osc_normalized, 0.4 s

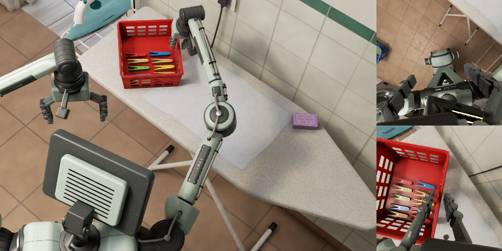R 779 -318 970, 34 8 -94, 0 -100 -9, 25. L 333 -6 1218, 0 0 -100, 0 -100 0, 116. Camera -446 -124 2397, 53 -11 -84, -10 -99 7

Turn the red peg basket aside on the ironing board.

[0.008, 0.004, -0.120, 0.000, 0.000, 0.000, 0.56, 0.000, 0.000, 0.000, 0.000, 0.000, 0.000, -1.00]
